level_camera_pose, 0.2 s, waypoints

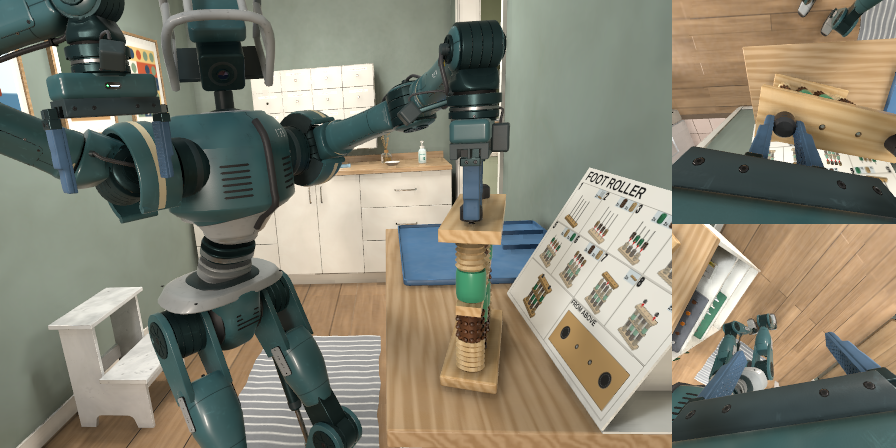R -275 62 564, 0 100 0, -67 0 -74, 110. L 180 144 607, 0 100 0, 37 0 93, 28. Base. Camera 408, -2 25 97, 100 7 0
R431515391500600500433500426110 L545536402500600500537500593028 B500500500

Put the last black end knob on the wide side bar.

R431516391 L545537401500600500557500582000
